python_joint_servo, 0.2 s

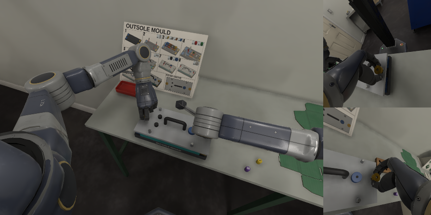R joints 14 78 -98 102 42 -99 112, 461 -33 79, 1 0 -100, 92 -40 1, 21, tips 16 29 124, 24 64 125, 7 66 125, -10 43 56, -22 42 51. L joints 40 77 -87 62 108 -108 -122, 461 234 79, 0 0 -100, 85 52 0, 22, tips 15 -27 124, 23 -64 126, 6 -64 125, -10 -43 56, -22 -42 51. Torso joints 569. Base. Camera 107 27 606, 60 22 -77, 34 -94 0
right.servo_j([0.250, 1.367, -1.718, 1.778, 0.733, -1.721, 1.949])
right.gripper.move(0.021)
right.move_thumb(0.016, 0.029, 0.124)
right.move_index(0.024, 0.064, 0.125)
right.move_middle(0.007, 0.066, 0.125)
right.move_ring(-0.010, 0.043, 0.056)
right.move_little(-0.022, 0.042, 0.051)
left.servo_j([0.691, 1.342, -1.512, 1.078, 1.878, -1.885, -2.134])
left.gripper.move(0.022)
left.move_thumb(0.015, -0.027, 0.124)
left.move_index(0.023, -0.064, 0.126)
left.move_middle(0.006, -0.064, 0.125)
left.move_ring(-0.010, -0.043, 0.056)
left.move_little(-0.022, -0.042, 0.051)
torso.move(0.569)
base.move(0.000, 0.000, 0.000)

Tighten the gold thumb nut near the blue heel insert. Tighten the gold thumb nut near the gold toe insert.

right.servo_j([0.253, 1.368, -1.718, 1.777, 0.736, -1.720, 1.941])
right.gripper.move(0.023)
right.move_thumb(0.016, 0.027, 0.124)
right.move_index(0.024, 0.065, 0.125)
right.move_middle(0.007, 0.067, 0.125)
right.move_ring(-0.010, 0.044, 0.055)
right.move_little(-0.021, 0.041, 0.051)
left.servo_j([0.696, 1.341, -1.512, 1.082, 1.875, -1.882, -2.127])
left.gripper.move(0.024)
left.move_thumb(0.015, -0.025, 0.124)
left.move_index(0.023, -0.066, 0.126)
left.move_middle(0.006, -0.066, 0.125)
left.move_little(-0.021, -0.041, 0.051)
